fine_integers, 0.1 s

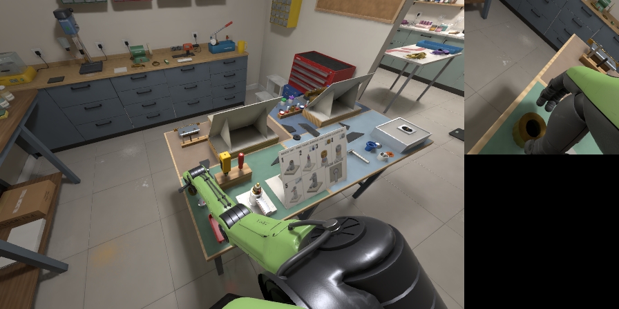R 654 -150 46, -1 -1 -100, 100 3 -1, 53, tips 15 14 124, 24 82 126, 7 82 125, -10 40 66. Base. Head -33 46. Camera 118 -45 804, 58 -38 -72, -55 -84 0
65350,-14989,4554,21869,22525,-242,5262,1543,1415,12446,2360,8199,12563,657,8155,12485,-998,4033,6554,0,0,0,-5808,8009

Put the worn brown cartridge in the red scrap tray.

65060,-15268,9643,21980,22443,-106,5061,1543,1215,12446,2346,8030,12482,657,8155,12585,-996,4025,6520,-2,0,0,-5785,8005
